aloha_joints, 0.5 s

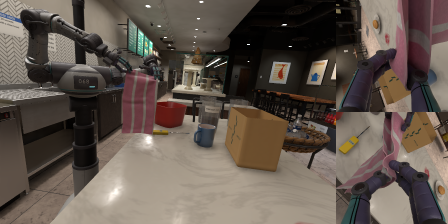R joints 149 0 46 93 15 -13 -4, 372 117 1188, 42 73 -54, 75 6 66, 0, tips 0 -6 97, 8 2 97, -8 1 98. L joints 132 71 66 115 79 45 -146, 420 228 1165, 82 -28 -50, -47 16 -87, 0, tips 0 2 98, 8 0 97, -8 -1 97. Torso joints 368. Camera 1007 -164 1176, -76 61 -22, 61 79 8
[2.295, 1.243, 1.155, 2.006, 1.371, 0.787, -2.549, 0.00, 0.000, 0.002, 0.098, 0.008, 0.000, 0.097, -0.008, -0.001, 0.097, 2.603, 0.005, 0.795, 1.615, 0.261, -0.219, -0.076, 0.00, 0.000, -0.006, 0.097, 0.008, 0.002, 0.097, -0.008, 0.001, 0.098, 0.368]

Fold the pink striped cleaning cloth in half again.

[2.201, 1.181, 1.109, 1.964, 1.250, 0.677, -2.463, 0.00, 0.000, -0.018, 0.084, 0.008, 0.014, 0.089, -0.008, 0.012, 0.089, 2.459, 0.031, 0.796, 1.603, 0.213, -0.151, -0.150, 0.00, 0.000, 0.013, 0.086, 0.008, -0.013, 0.089, -0.008, -0.015, 0.089, 0.368]
